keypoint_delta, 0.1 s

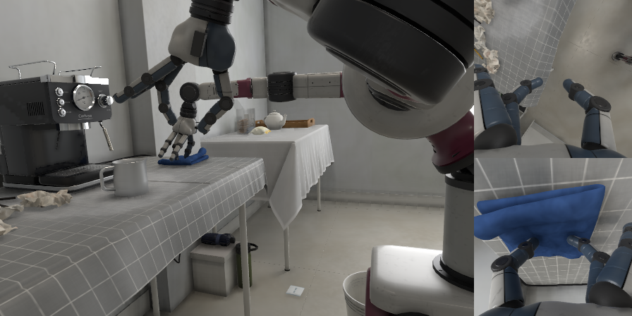R -212 172 1213, -23 97 7, -38 -2 -92, 46, tips 0 -32 145, 23 103 129, 0 31 146, -23 103 129. L -77 16 524, -30 93 22, 95 32 -3, 33, tips 0 26 145, 23 -101 131, 0 -24 146, -23 -102 129. Camera 948, -1 16 99, 100 5 0

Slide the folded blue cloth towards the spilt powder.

R500505500502499504498499496t500500500i500500500m500500500r500500500 L500500500504501500496499500t500500500i500498498m500500500r500500500
